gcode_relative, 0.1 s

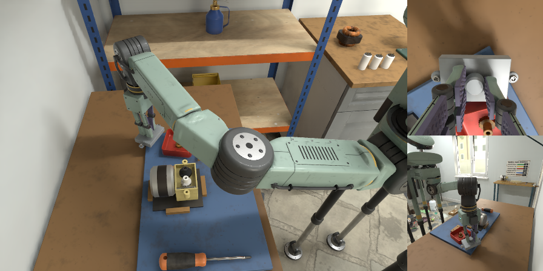R 742 -340 76, 0 0 -100, -62 -78 0, 20. Camera 710 239 632, -16 -67 -73, -97 23 0

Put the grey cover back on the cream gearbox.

G91 G1 X-2.5 Y6.7 Z15.5 A0.0 B0.0 C2.5 S9.8
